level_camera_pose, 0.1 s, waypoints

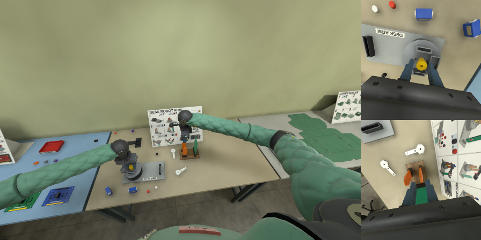R 29 679 516, 0 100 0, -10 0 99, 24. L -310 742 351, 0 100 0, -100 0 -4, 35. Base. Camera 843, 0 69 72, 100 0 0
R507670379500600500490500599024 L423686338500600500400500496035 B500500500

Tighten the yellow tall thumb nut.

L422686338500600500405500469000
